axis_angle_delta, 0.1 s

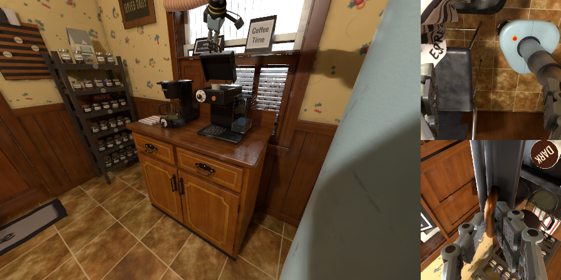R 502 -744 442, 42 -61 -67, -1 74 -67, 9. L 266 330 346, 0 0 -100, 0 -100 0, 104. Camera 120 -79 345, 46 -77 -44, -86 -52 0

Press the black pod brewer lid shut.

right position: 0.0 1.9 -1.2; rotation: -0.98 -0.18 -0.08 2.6; gripper: 0.0
left position: 0.0 0.1 0.0; rotation: -0.66 -0.74 0.11 0.1
